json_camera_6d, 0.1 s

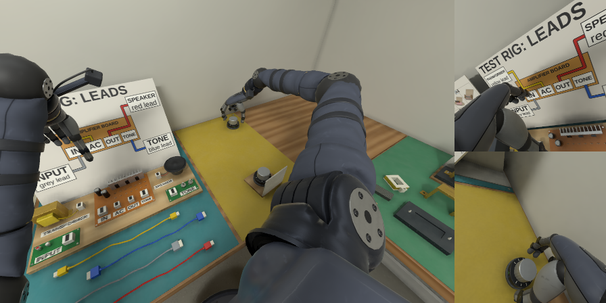R 29 -154 809, 0 73 68, -94 -24 25, 70, tips 15 4 124, 23 89 125, 7 89 125, -10 40 66, -21 39 60. L -380 -12 440, 0 73 68, 78 42 -45, 96, tips 15 12 123, 21 -106 124, 4 -106 125, -13 -107 122, -28 -104 102. Camera 481, 0 -73 -68
{"right": {"position": [0.029, -0.154, 0.809], "rotation": [-0.345, 0.640, -0.686, -0.939, -0.235, 0.252], "gripper": 0.070, "thumb": [0.015, 0.004, 0.124], "index": [0.023, 0.089, 0.125], "middle": [0.007, 0.089, 0.125], "ring": [-0.010, 0.040, 0.066], "little": [-0.021, 0.039, 0.060]}, "left": {"position": [-0.380, -0.012, 0.440], "rotation": [0.621, -0.535, 0.573, 0.784, 0.423, -0.454], "gripper": 0.096, "thumb": [0.015, 0.012, 0.123], "index": [0.021, -0.106, 0.124], "middle": [0.004, -0.106, 0.125], "ring": [-0.013, -0.107, 0.122], "little": [-0.028, -0.104, 0.102]}}

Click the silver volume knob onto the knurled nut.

{"right": {"position": [0.029, -0.167, 0.798], "rotation": [-0.354, 0.638, -0.684, -0.935, -0.241, 0.259], "gripper": 0.070, "thumb": [0.015, 0.004, 0.124], "index": [0.023, 0.089, 0.125], "middle": [0.007, 0.089, 0.125], "ring": [-0.010, 0.040, 0.066], "little": [-0.021, 0.039, 0.060]}, "left": {"position": [-0.380, -0.012, 0.440], "rotation": [0.621, -0.535, 0.573, 0.784, 0.423, -0.454], "gripper": 0.096, "thumb": [0.015, 0.012, 0.123], "index": [0.021, -0.106, 0.124], "middle": [0.004, -0.106, 0.125], "ring": [-0.013, -0.107, 0.122], "little": [-0.028, -0.104, 0.102]}}
